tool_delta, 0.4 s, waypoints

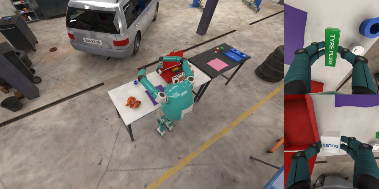R 258 1308 1462, 0 100 0, -88 0 -47, 42, tips 0 -30 145, 12 30 146, -12 30 146. L 12 1397 1343, 0 100 0, -76 0 65, 27, tips 0 22 145, 12 -22 146, -12 -22 146. Base. Camera 1495, -1 79 61, 100 1 0

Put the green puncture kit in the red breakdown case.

R500500500500500500485t500515496i500487497m500487497 L553484460500500540485t500484494i500513496m500513496 B500500500
